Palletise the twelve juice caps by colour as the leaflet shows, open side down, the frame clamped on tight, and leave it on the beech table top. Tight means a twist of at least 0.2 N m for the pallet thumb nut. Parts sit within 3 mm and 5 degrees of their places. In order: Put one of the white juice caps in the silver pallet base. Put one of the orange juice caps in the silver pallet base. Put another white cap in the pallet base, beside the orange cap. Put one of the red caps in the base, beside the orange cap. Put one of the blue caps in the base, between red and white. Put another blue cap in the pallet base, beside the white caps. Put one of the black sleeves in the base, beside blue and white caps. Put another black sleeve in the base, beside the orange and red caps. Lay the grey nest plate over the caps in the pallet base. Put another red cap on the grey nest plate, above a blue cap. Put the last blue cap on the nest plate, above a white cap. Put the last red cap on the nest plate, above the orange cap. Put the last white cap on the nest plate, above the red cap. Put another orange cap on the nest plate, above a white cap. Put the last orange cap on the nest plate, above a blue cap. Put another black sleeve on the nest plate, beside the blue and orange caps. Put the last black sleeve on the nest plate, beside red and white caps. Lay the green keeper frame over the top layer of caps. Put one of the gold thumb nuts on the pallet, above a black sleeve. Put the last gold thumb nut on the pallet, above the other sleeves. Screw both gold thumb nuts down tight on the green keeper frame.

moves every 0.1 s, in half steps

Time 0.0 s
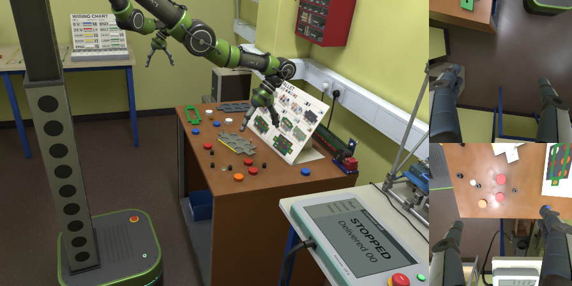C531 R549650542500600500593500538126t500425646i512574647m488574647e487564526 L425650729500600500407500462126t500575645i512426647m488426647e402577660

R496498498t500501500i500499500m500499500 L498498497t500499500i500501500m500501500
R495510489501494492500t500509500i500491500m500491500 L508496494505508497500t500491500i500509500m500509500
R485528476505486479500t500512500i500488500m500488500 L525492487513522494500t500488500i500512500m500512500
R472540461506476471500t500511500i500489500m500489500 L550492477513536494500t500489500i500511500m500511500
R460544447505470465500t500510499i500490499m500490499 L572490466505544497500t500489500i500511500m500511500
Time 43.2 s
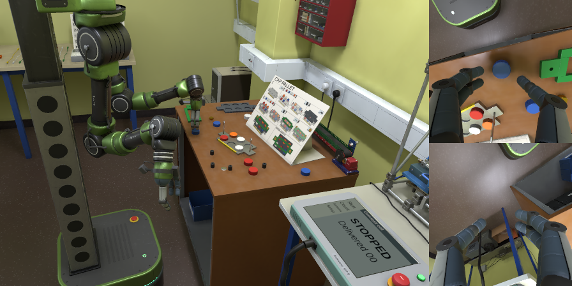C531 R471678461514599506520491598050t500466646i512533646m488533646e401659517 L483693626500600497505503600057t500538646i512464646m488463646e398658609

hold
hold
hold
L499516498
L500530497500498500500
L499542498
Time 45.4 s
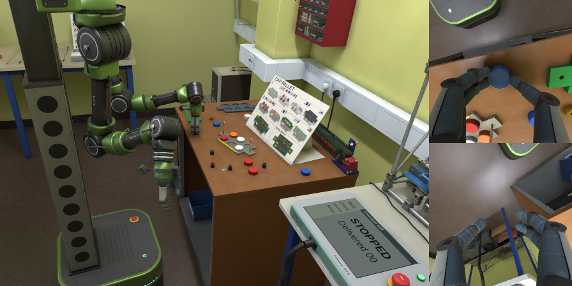C531 R471678461514599506520491598050t500466646i512533646m488533646e401659517 L483701626499600497504503600031t500523644i512475646m488475646e397659609

L498494501t500484495m500515496
L498476501i500515496m500514496
L501450502
L517426493499504498500t500485495i500514496
L546416475500508500500m500513496
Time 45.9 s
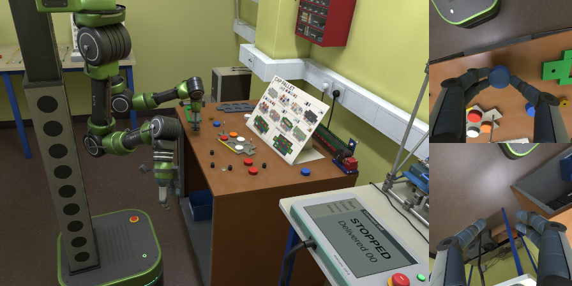C531 R471678461514599506520491598050t500466646i512533646m488533646e401659517 L484694626500600497505503600031t500523644i512475646m488475646e398658609

L574424452500514500500
L597442436500518500500
L607462426500520500500
L614478422500520500500
L617488419500520500500
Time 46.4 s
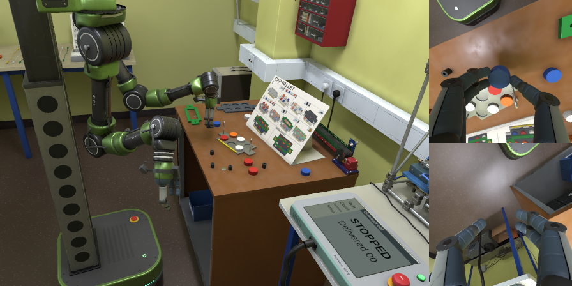C531 R471678461514599506520491598050t500466646i512533646m488533646e401659517 L503685614499600497517503599031t500523644i512475646m488475646e416652605

L620494420500520500500
L618506421499518498500
L615520423499518498500
L593540437499516498500
L559556458
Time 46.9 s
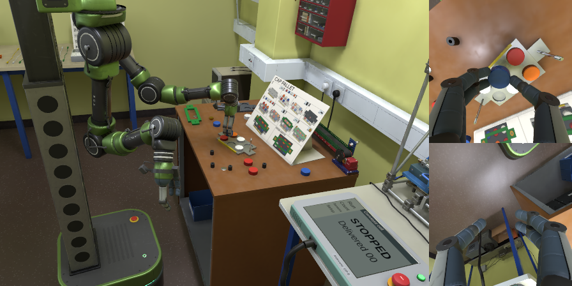C531 R471678461514599506520491598050t500466646i512533646m488533646e401659518 L525688599497600497528503596031t500523644i512475646m488475646e435640599

L528564480
L508562494
L502548499
Lt500486496
hold
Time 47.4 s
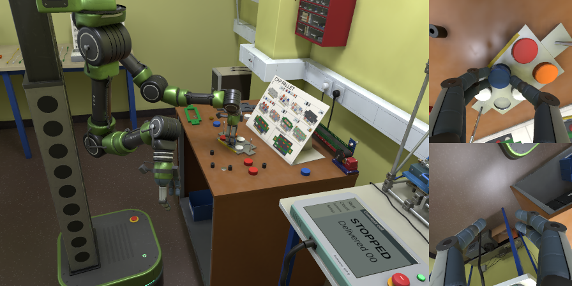C531 R471678461514599506520491598050t500466646i512533646m488533646e401659518 L527698598498600497530503595031t500524644i512475646m488475646e438637597

hold
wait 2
Li500513496m500512497
L497500502
L496498505497502500500t500486496
L497502507496502501500
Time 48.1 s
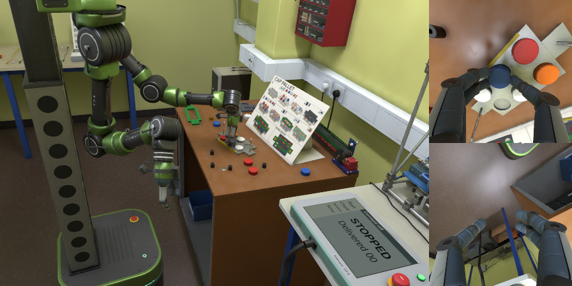C531 R471678461514599506520491598050t500466646i512533646m488533646e401659518 L527698598498600497530504595031t500524644i512476646m488476646e438637598

L496506505
L497508502
hold
L498504501
hold
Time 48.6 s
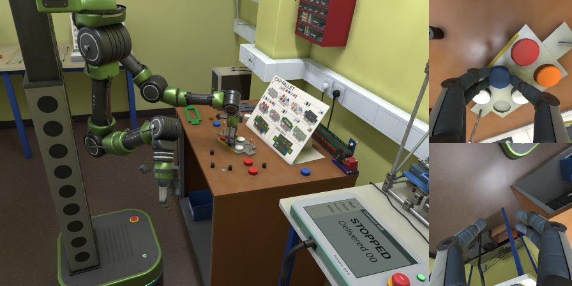C531 R471678461514599506520491598050t500466646i512533646m488533646e401659518 L527700598498600495531505595031t500524645i512476646m488476646e438638598

hold
hold
Lt500490498i500509498m500508498
L496496501t500497499i500503499m500503499
L496494501t500501500i500499500m500499500
L498490501t500502500i500498500m500498500
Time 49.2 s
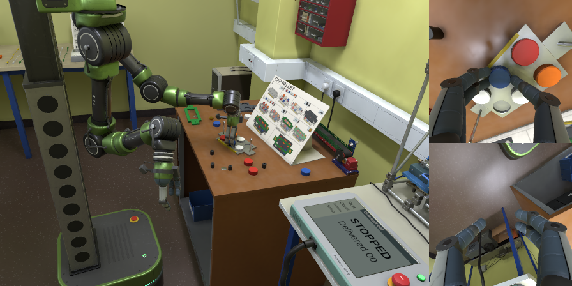C531 R471678461514599506520491598050t500466646i512533646m488533646e401659518 L527700598498600495531505595034t500526645i512475646m488475646e437638598

L498484501t500503500i500497500m500497500
L500472503t500504500i500496500m500496500
L498452501t500510500i500490500m500490500
L496432508t500509500
L489416530500502500500t500507500i500493500
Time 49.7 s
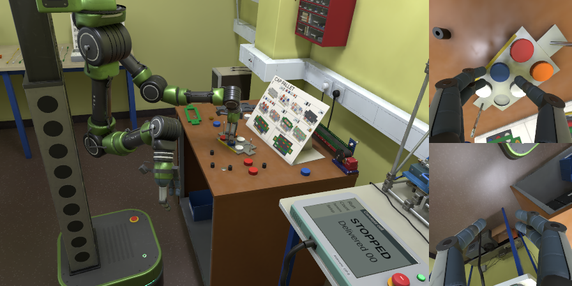C531 R471678461514599506520491598050t500466646i512533646m488533646e401659518 L527694599498600495531505595051t500535645i512466646m488466646e437638598

L480412558500504500500
L471422587
L465436606502504499500
L460452619502504499500
L458466628502506499500
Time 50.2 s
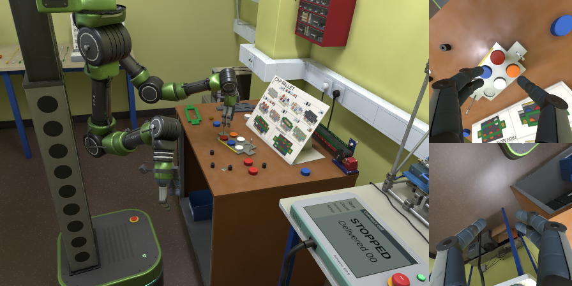C531 R471678461514599506520491598050t500466646i512533646m488533646e401659518 L522679614499600496533505594057t500537645i512463646m488464646e433642605

L456484632
L453504631503506500500
L451524628503506500500
L450544619
L457556602502504499500
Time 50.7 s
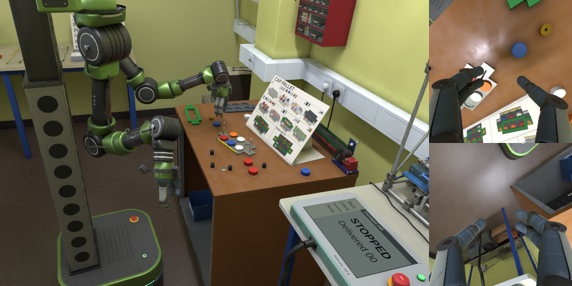C531 R471678461514599506520491598050t500466646i512533646m488533646e401659517 L514681639498600496537504593057t500537645i512463646m488464646e426647614

L466564580502504499500
L477564553
L484556533
L490540517
hold
